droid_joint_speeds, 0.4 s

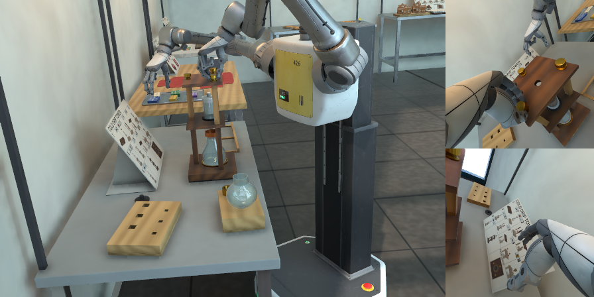R joints -34 87 49 124 99 -66 2, 442 -519 316, 0 0 -100, 92 39 0, 89, tips 10 -1 133, 26 104 135, 7 104 135, -11 44 71. L joints 139 33 -89 134 82 -50 100, 345 -182 405, 0 1 -100, -73 69 1, 18, tips 16 -33 134, 26 -67 135, 7 -67 135, -11 -44 64. Torso joints 654. Base. Camera 1034 1279 727, -41 -84 -35, -89 46 -7

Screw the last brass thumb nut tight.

[0.00, 0.01, 0.00, 0.00, 0.00, 0.00, 0.00, 0.14, 0.000, 0.000, 0.000, 0.000, 0.000, 0.000, 0.000, 0.000, 0.000, 0.000, 0.000, 0.000, -0.54, 0.14, 0.33, -0.24, 0.84, 0.54, -2.61, 0.97, 0.000, 0.000, 0.000, 0.000, 0.000, 0.000, 0.000, 0.000, 0.000, 0.000, -0.003, -0.007, -0.002, 0.000, 0.000, 0.000]
